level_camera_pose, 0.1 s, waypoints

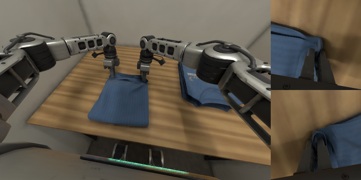R 53 408 397, -3 98 -19, -15 -19 -97, 8. L -142 407 431, -4 97 -22, 15 23 96, 7. Base. Head 8 52. Camera 429, 0 79 62, 100 0 0
R513602349497598481485481403008 L465602358496597478515523596007 B500500500 E500500

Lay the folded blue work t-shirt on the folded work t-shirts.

R513597349497598481485481403006 L465597358497598479515522596005 E499496
